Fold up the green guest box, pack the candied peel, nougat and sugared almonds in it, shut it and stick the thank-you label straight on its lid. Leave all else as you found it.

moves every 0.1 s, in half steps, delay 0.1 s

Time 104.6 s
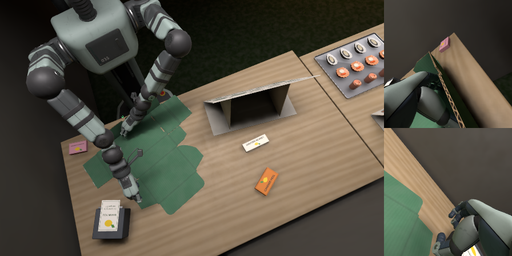C569 R436708266508598480537478410025t514515590i513565592m504539573r492534556e390616334 L412731344490599507576504565081t513507602i518411604m503410605r489410602e480636384

Rm500509510
Rm500510509
Rm500511508
Rm500512508
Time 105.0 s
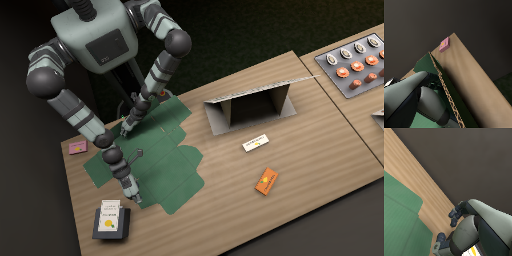C569 R436708266508598480537478410030t514515590i514565592m504549586r492534556e390616334 L412731344490599507576504565081t513507602i518411604m503410605r489410602e480636384

Rm500513507
Rm500514506
Rm500515505
Rm501516503
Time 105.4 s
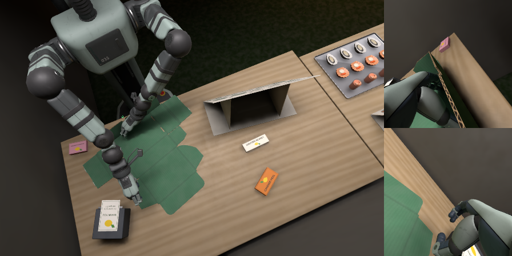C569 R436708266508598480537478410038t513514590i514565592m503565595r492534556e390616334 L412731344490599507576504565081t513507602i518411604m503410605r489410602e480636384

Rm501516502
Rm501517500
Rm500517499
Rm500516498
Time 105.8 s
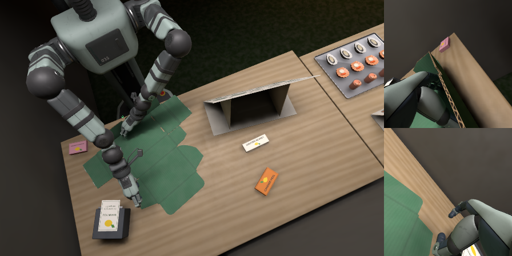C569 R436708266508598479537478410048t513514590i513564592m504585598r492534556e390616334 L412731344490599507576504565081t513507602i518411604m503410605r489410602e480636384

Rm500512499
Rm500509499
Rm500507500
Rm500507500
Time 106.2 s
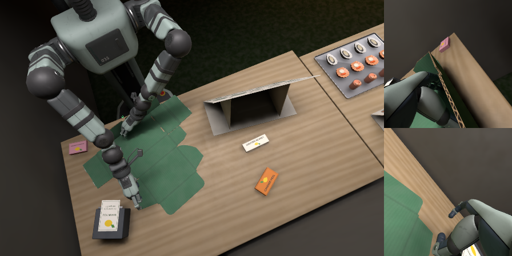C569 R436708266508598480537478410055t513514590i513564592m504599596r492534556e390616334 L412731344490599507576504565081t513507602i518411604m503410605r489410602e480636384

Rm500506500
Rm500506499
Rm500506499
Rm500506499
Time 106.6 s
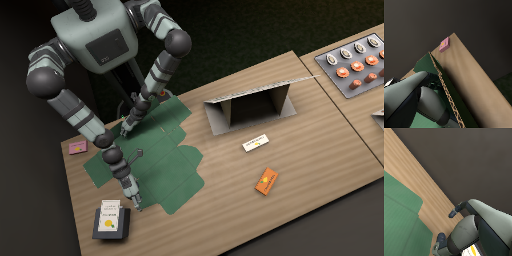C569 R436708266508598479537478410059t513514590i513564592m504608596r492534556e390616334 L412731344490599507576504565081t513507602i518411604m503410605r489410602e480636384

Rm500506499
Rm500506498
Rm500506497 Lt500499500
Rm500506497
Rm500506497
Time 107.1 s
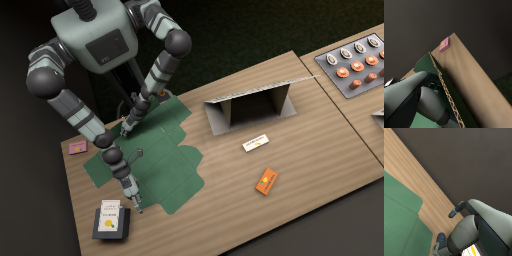C569 R436708266508598479537478410064t513514590i513564592m504617594r492534556e390616334 L412731344490599507576504565081t513507602i518411604m503410605r489410602e480636384

Rm500505497
Rm500505497
Rm500505496
Rm500505496
hold
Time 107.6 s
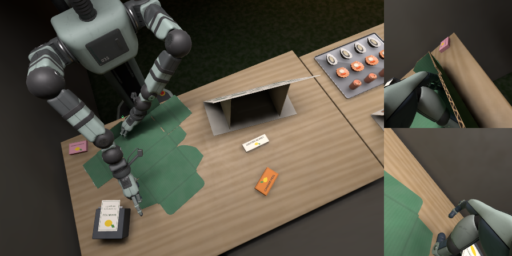C569 R436708266508598480537478410069t513514590i513564592m504628587r492534556e390616334 L412731344490599507576504565081t513507602i518411604m503410605r489410602e480636384

hold
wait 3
R504510496504500502500
R512520489510500505500
R521530481515500505500
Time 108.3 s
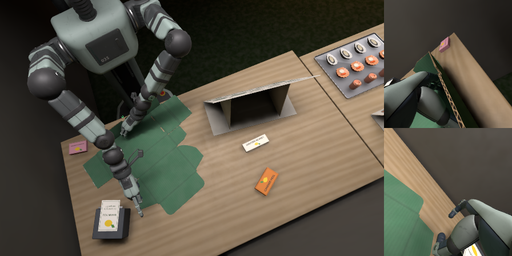C569 R437710265507598482537480409070t513514590i513564592m504629586r492534556e390617334 L412731344490599506576504565081t513507602i518411604m503410605r489410602e480636384

R523536478518500508500
R522542477518500508500
R519544480518500508500
R515546484517500506500
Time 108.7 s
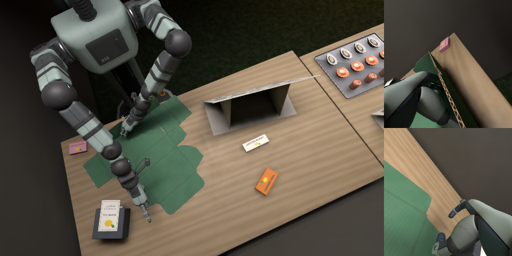C569 R442718261502600495538494408070t513514590i513564592m504629586r492534556e393627330 L412731344490599507576504565081t513507602i518411604m503410605r489410602e480636384

R512546486513500505500
R509538489508500503500
R507528490507500502500
R504514496504500502500
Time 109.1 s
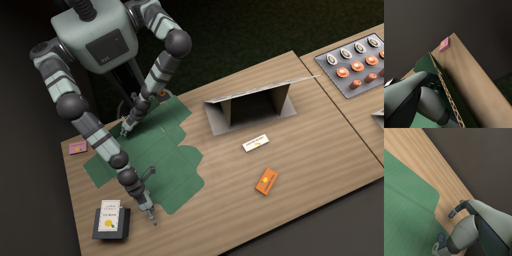C569 R444726258498600503538504407070t513514590i513564592m504629586r492534556e396640328 L412731344490599507576504565081t513507602i518411604m503410605r489410602e480636384

R500504500
hold
hold
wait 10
R497508503
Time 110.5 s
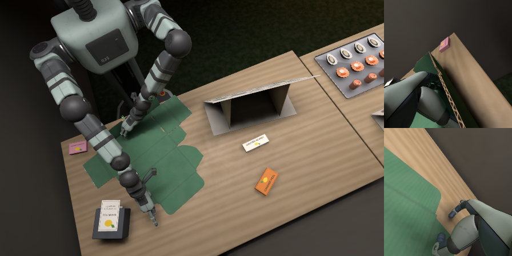C569 R444728257498600505538506408070t513514590i513564592m504629586r492534556e396644327 L412731344490599507576504565081t513507602i518411604m503410605r489410602e480636384

R497514503 Lm499503502
R497518503499500499500
R497516503
R497516506
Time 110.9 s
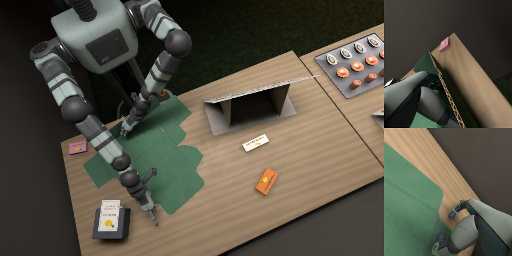C569 R444731258498600505538505408070t513514590i513564592m504629586r492534556e396646327 L412731344490599506576504565081t513507602i518411604m503410606r489410602e480636384

R497516506
R496512504
hold
Lm499502501
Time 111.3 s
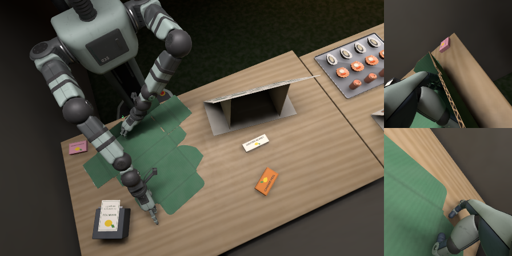C569 R444734258498600504538505408070t513514590i513564592m504629586r492534556e396647327 L412731344489599506576504565081t513507602i518411604m503410606r489410602e480636384

R499498501
hold
hold
Lm499502500
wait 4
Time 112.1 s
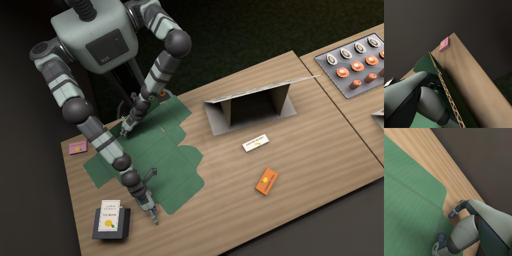C569 R444734258498600504538505408070t513514590i513564592m504629586r492534556e396647327 L412731344490599507576503565081t513507602i518411604m503410605r489410602e480636384

hold
R497500503
R497502503
R499502501 Lm499503502
R500504503
hold
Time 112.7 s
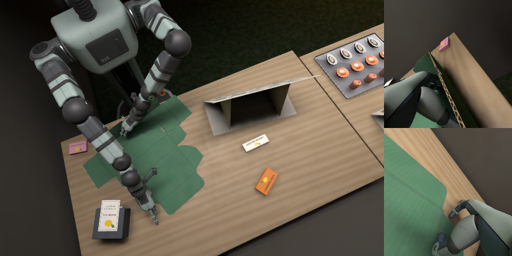C569 R444734258498600504538505408070t513514590i513564592m504629586r492534556e396647327 L412731344490599507576503565081t513507602i518411604m503410605r489410602e480636384

R499504501
R499504501
hold
hold
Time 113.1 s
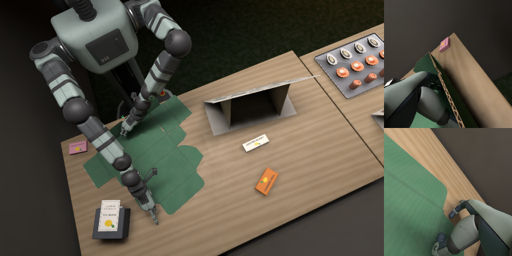C569 R444735258498600504538505407070t513514590i513564591m504629586r492534556e396648327 L412731344490599506576504565081t513507602i518411604m503410605r489410602e480636384

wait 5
R497502506
R495502507
R495504507
R497502506 Lt501500500
R495502507500500500500
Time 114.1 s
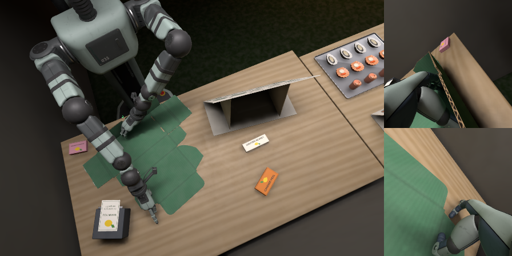C569 R444735259498600504538505407070t513515590i513564591m504629586r492534556e396647327 L412731344490599506576504565081t513507602i518411604m503410605r489410602e480636384

hold
R497504506
hold
R497502506
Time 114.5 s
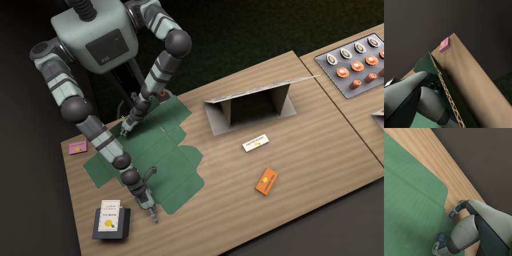C569 R443735260499600504538504407069t513515590i513565591m504629586r492534556e396646327 L412731344490599506576504565081t513507602i518411604m503410605r489410602e480636384

Ri500499500
hold
R497504503
Lm499502501
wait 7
R497502503506500503500
R496502504510498505500 Lm500502501
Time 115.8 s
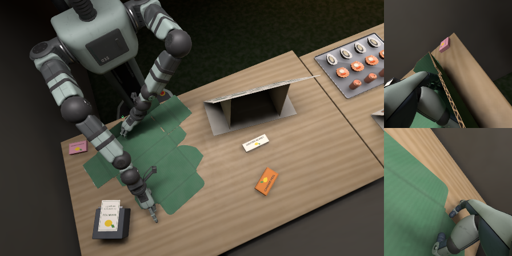C569 R443735260499600504538504407070t513515590i513565591m504629586r492534556e396645327 L412731344490599506576504565081t513507602i518411604m503410605r489410602e480636384

R496500504510498505500
R496500504510500505500
R499500501499500499500 Lt500499501
hold
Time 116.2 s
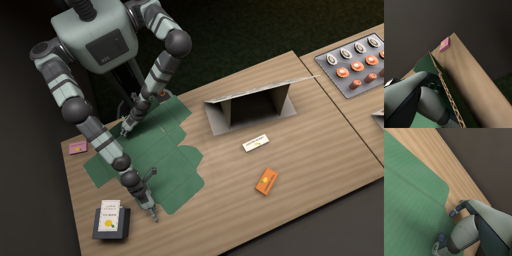C569 R443734260496599509538510408071t513515590i513566591m504629586r492534556e396647327 L412731344490599506576504565081t514507602i518411604m504411605r489410602e480636384

Rm500499500 Lm499501501
hold
Lm499501501
hold
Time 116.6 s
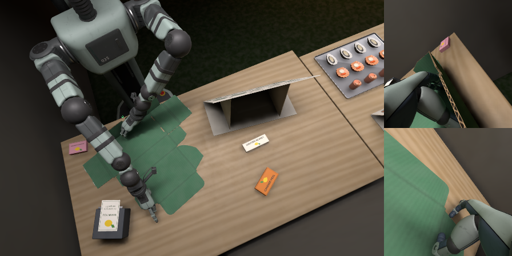C569 R443734260497600508538508408070t513515590i513566591m504628586r492534556e396646327 L412731344490599507576503565081t513507603i518411604m504411605r489410602e480636384

Rm500490509
Rm500484513
Rm499483513 Lt499500500
Rm499483512 Lm499501501
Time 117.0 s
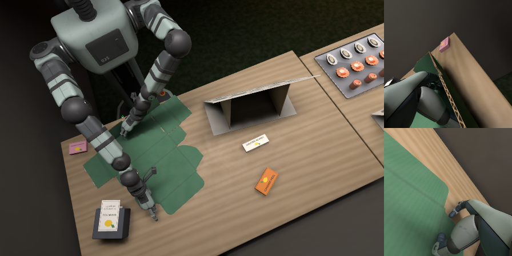C569 R443734260497600507538508408066t513515590i513565592m504622591r492534556e396646327 L412731344490599507576503565081t513506603i518411604m504410605r489410602e480636384

Rm498482511
Rm498482510
Rm497482510
Rm498481509
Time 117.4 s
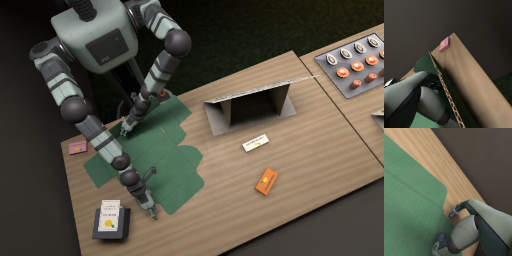C569 R443733260498600506538506408063t514515590i513564592m502616596r492534556e396646327 L412731344490599507576503565081t513506603i518411604m503410605r489410602e480636384

Rm498481509
hold
Lt500500499
hold
hold
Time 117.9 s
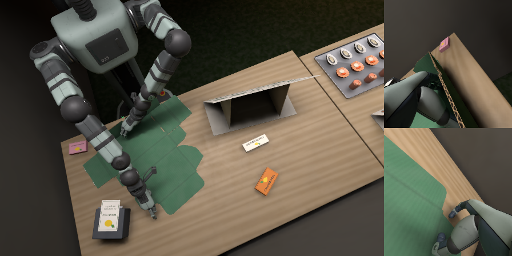C569 R444733259498600505539505408061t514515590i513564592m501612599r492534556e396645327 L412731344490599507576503565081t513506603i518411604m503410605r489410602e480636384

hold
hold
Lt500500501
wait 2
Lt501500500
Lm499502500
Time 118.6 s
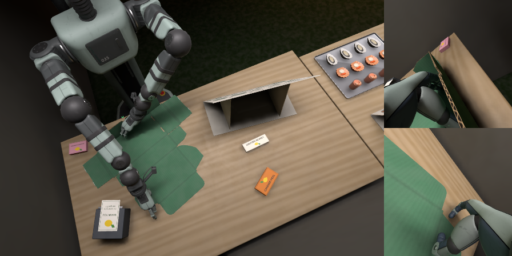C569 R444733259498600505539505408061t514515590i513564592m501611599r492534556e396645327 L412731344490599507576503565081t513506603i518411604m503410605r489410602e480636384

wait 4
Lm500502501
hold
L503512503m500502502
hold
hold
hold
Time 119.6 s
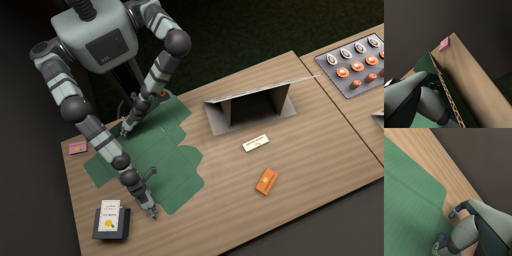C569 R444733259498600505539505408061t514515590i513564592m501611599r492534556e396645327 L412731344490599507576503565081t513507602i518411604m503410605r489410602e480636384

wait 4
Rm499508496
Rm499515488 Lm499503501
Rm499516487
Rm500515485
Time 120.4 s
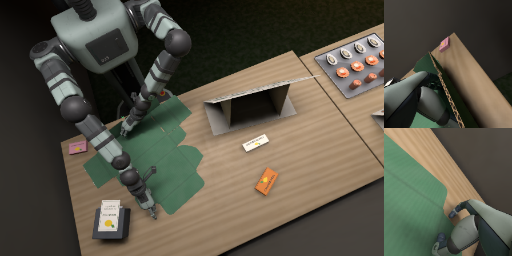C569 R443733260498600506539506408065t514515590i513564592m500619595r492534556e396646327 L412731344490599506576504565081t513506603i518411604m503410605r489410602e480636384

Rm501510488
Rm501503497
Rm500497504
Rm500498503
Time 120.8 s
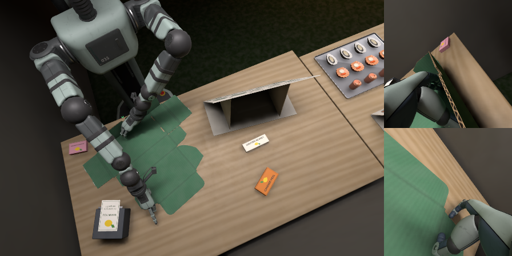C569 R443734260497600507538508408071t513515590i514563591m500632581r492534556e396646327 L412731344490599507576504565081t513507602i518411604m503410605r489410602e480636384

hold
Rm500500499
Rm500499500
Rm500498501
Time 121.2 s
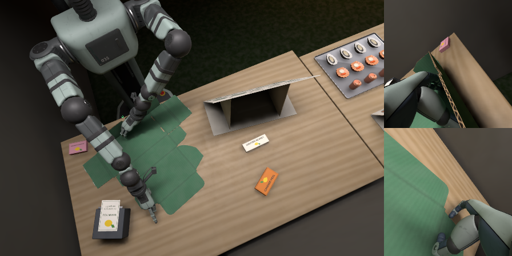C569 R443734260497600508538508408070t513515590i514564591m500630585r492534556e396646327 L412731344490599507576504565081t513507602i518411604m503410605r489410602e480636384

Rm500499501
Lm499502501
hold
R499500499499500501500
R499500496
R497498494
R497498494499502499500
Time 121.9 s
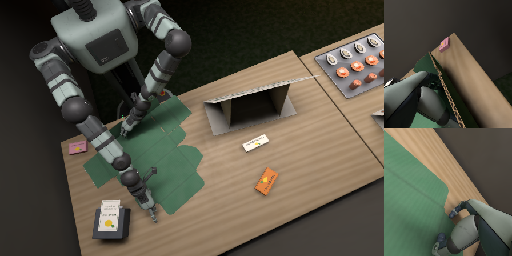C569 R443734260497600507538508408069t513515590i514563591m500628586r492534556e396647327 L412731344490599507576504565081t513507602i518411604m503410605r489410602e480636384

R500498494m501500500
R500500497m502500500
Rm503501500
R500498500
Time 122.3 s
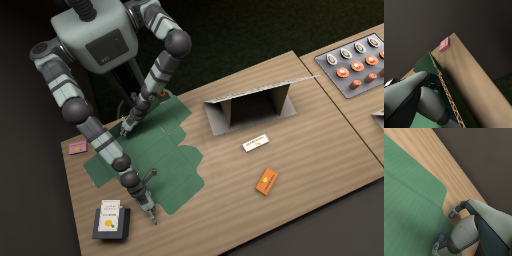C569 R443734258497600507538507408069t513515590i513564591m501628586r492534556e396648327 L412731344490599507576503565081t513507602i518411604m503410605r489410602e480636384

hold
Lm499502502
hold
Rm500500499
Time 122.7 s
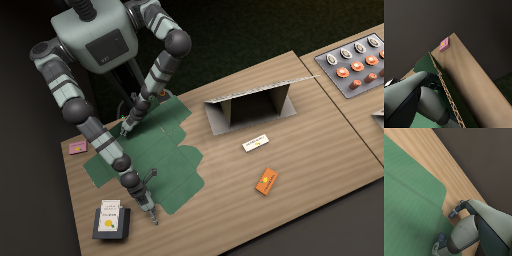C569 R443734258497600507538507408070t513515590i513564591m503629586r492534556e396648327 L412731344490599507576504565081t513507602i518411604m503410605r489410602e480636384

R499500501
hold
R499502501m500503497
R499502501 Lm499502501
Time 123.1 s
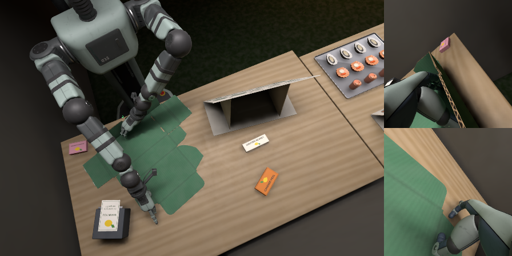C569 R443734258497600507538507408069t513515590i513564591m503627588r492534556e396648327 L412731344490599506576504565081t513507602i518411604m503410606r489410602e480636384

R499502501
R499502501m500499500 Lm499502500
hold
R497502503
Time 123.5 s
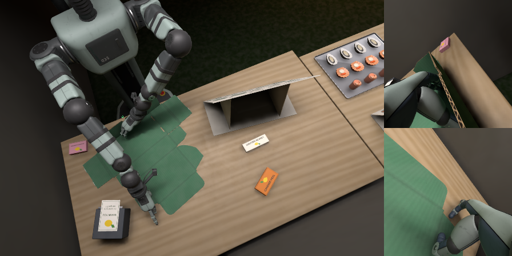C569 R443734258497600507538507408070t513515590i513564591m503630585r492534556e396648327 L412731344490599506576504565081t513507602i518411604m503410606r489410602e480636384

L503512503
hold
R499502501
hold
hold
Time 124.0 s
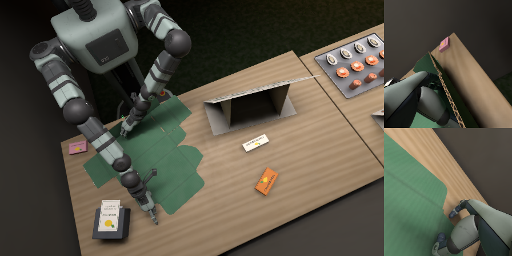C569 R443735258497600506538507408069t513515590i513564591m503628585r492534556e396648327 L412731344490599507576503565081t513507602i518411604m503410605r489410602e480636384

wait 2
R497502503 Lm500502502
R497502506
R495502507 Lt500499500
R494500508
R495500507 Lm499502501
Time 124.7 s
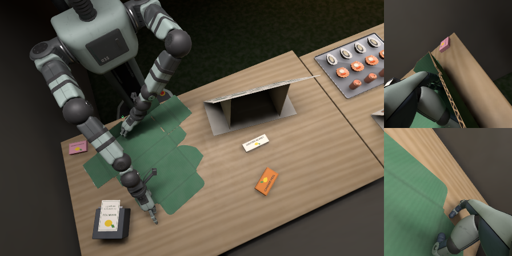C569 R443735259497600506538507408069t513515590i513564591m503628585r492534556e396648327 L412731344490599506576504565081t514507602i518411604m504410605r489410602e480636384

R495502507
R497502506
R497502506
R497502508
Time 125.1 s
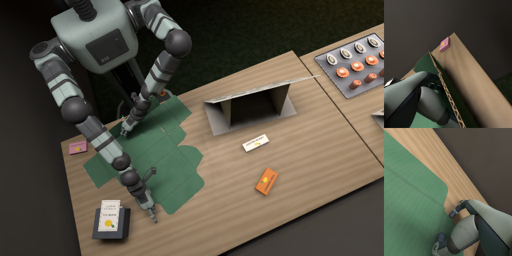C569 R443735260497600506538507408070t513515590i513565591m503628585r492534556e396646327 L412731344490599506576504565081t513507602i518411604m504410605r489410602e480636384

hold
R497502506 Lt499500500
R497502506
hold
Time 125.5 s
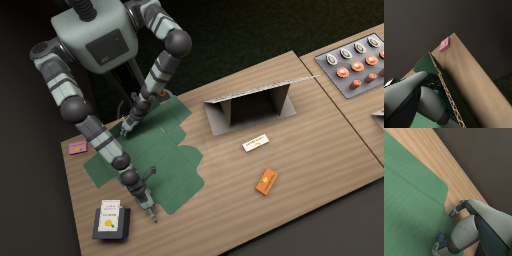C569 R443734260497600506538507408071t513515590i513566591m503628585r492534556e396645327 L412731344490599506576504565081t513507602i518411604m504410605r489410602e480636384

hold
hold
Lm499502501
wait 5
R497502506501498501500
hold
R496500504504498502500
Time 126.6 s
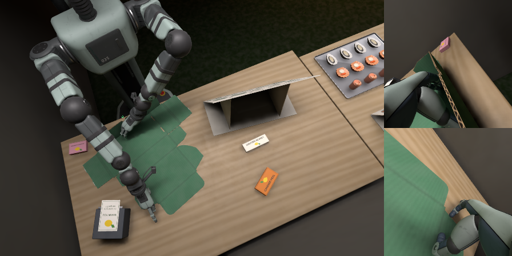C569 R442734260497600506538507408071t513515590i513567592m503628585r492534556e396645327 L412731344490599506576504565081t513507602i518411604m503410605r489410602e480636384

R496500504506500503500
R497498506506500503500
R497496506507500502500
R498494504507500502500
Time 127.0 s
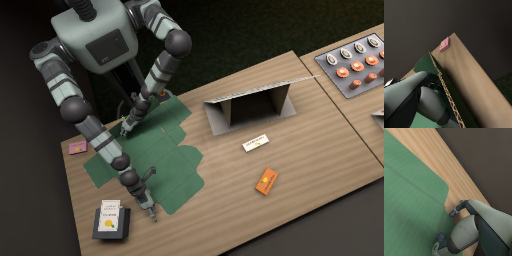C569 R442734261496600509538510408071t513515590i513568592m503628585r492534556e396645327 L412731344490599506576504565081t513507602i518411604m503410605r489410602e480636384

R498490504506500503500
R497488503
R497484503
R497484503
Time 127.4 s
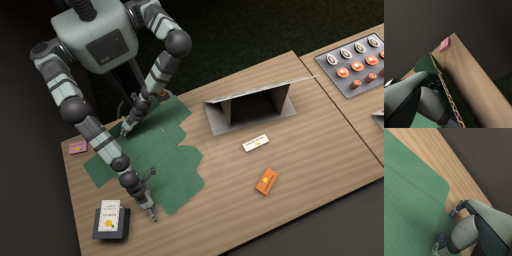C569 R442732261494599513538514409071t513515590i513568592m503628585r492534556e396645327 L412731344490599506576504565081t513507602i518411604m503410605r489410602e480636384

R498482504
R498480504 Lm498501500
R497478506
R497486506
